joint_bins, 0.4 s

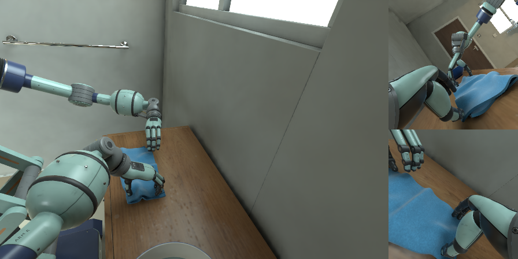R joints 74 51 -86 119 39 -75 75, 537 -179 21, 2 0 -100, 100 -1 2, 70, tips 15 5 125, 21 89 126, 4 91 125, -13 85 121. L joints 60 17 -53 49 127 -78 -89, 599 14 35, -12 -62 -78, 14 76 -63, 41, tips 17 -18 125, 21 -74 126, 4 -74 126, -13 -74 122. Torso joints 319. Camera 473 -627 548, 37 76 -53, 92 -37 11

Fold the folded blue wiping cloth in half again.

128 128 128 128 128 128 128 185 128 128 128 128 128 128 128 128 128 128 128 128 130 123 128 123 127 128 127 121 126 126 127 128 128 128 128 128 128 128 128 128 128
